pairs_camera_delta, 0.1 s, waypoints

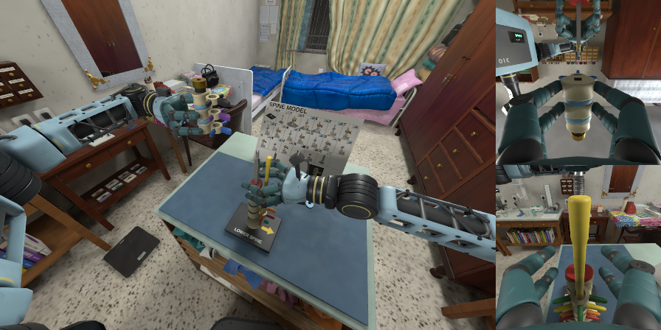R 21 39 431, -85 -10 51, 46 -60 65, 63, tips 19 -40 131, 19 40 131, -19 40 131, -19 -40 131. L -100 -108 379, 89 30 -33, 45 -61 65, 39, tips 18 27 130, 19 -29 131, -19 -27 131, -19 27 131. Base. Camera 582, 0 -73 -68

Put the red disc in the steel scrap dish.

R: position x=+0 y=+0 z=+0 grip=+1 thumb thumb_x=+0 thumb_y=+0 thumb_z=+0 index index_x=+0 index_y=+1 index_z=+0 middle middle_x=+0 middle_y=+1 middle_z=+0 ring ring_x=+0 ring_y=-1 ring_z=+0 | L: position x=+2 y=+0 z=+0 rotation rx=+0.1 ry=-0.4 rz=+0.1 grip=-14 thumb thumb_x=+1 thumb_y=-17 thumb_z=-4 index index_x=+2 index_y=+26 index_z=-9 middle middle_x=+2 middle_y=+25 middle_z=-9 ring ring_x=+2 ring_y=-24 ring_z=-9 | base forward=+1 left=-1 turn_left=+0.0
